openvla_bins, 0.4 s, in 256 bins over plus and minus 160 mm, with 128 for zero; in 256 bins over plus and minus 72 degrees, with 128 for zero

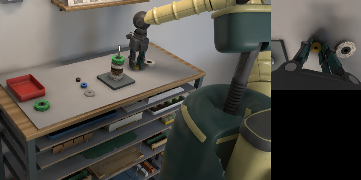R 3 -130 1607, -13 85 52, 88 -14 45, 30. Camera 756, 12 -85 -52

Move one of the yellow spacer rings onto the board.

128 128 128 128 128 128 115
